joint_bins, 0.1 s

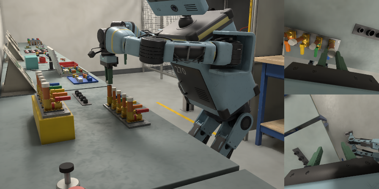R joints 115 97 -67 132 -76 105 -44, 308 -432 162, 0 0 -100, -99 16 0, 60. L joints 122 -2 -82 77 -88 98 80, 485 -81 133, 0 0 -100, 1 -100 0, 26. Torso joints 391. Base. Camera 878 1204 408, -39 -89 -25, -91 40 -1

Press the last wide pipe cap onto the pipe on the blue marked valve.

128 128 128 128 128 128 128 140 128 128 128 128 128 128 128 51 128 128 128 128
